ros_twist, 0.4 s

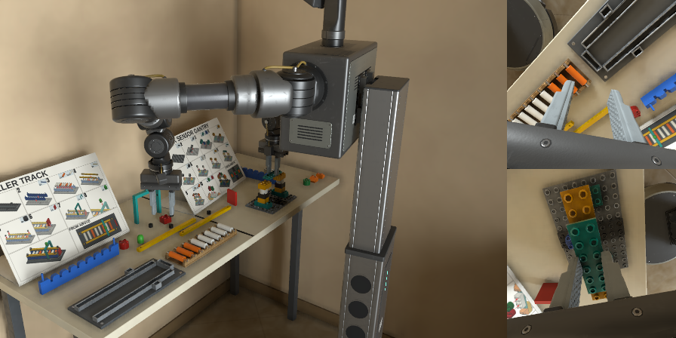R 342 -313 135, 0 0 -100, -99 16 0, 25. L 441 300 208, 0 0 -100, 92 39 0, 41. Base. Camera -340 1410 855, 38 -85 -36, -91 -41 2

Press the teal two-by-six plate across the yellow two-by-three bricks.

right_twist: {linear: {x: 0.001, y: -0.001, z: -0.015}, angular: {x: -0.02, y: -0.01, z: -0.02}}
right_gripper: {position: 0.001}
left_twist: {linear: {x: 0.000, y: 0.000, z: 0.000}, angular: {x: 0.00, y: 0.00, z: 0.00}}
left_gripper: {position: 0.041}
cmd_vel: {linear: {x: 0.000, y: 0.000}, angular: {z: 0.000}}
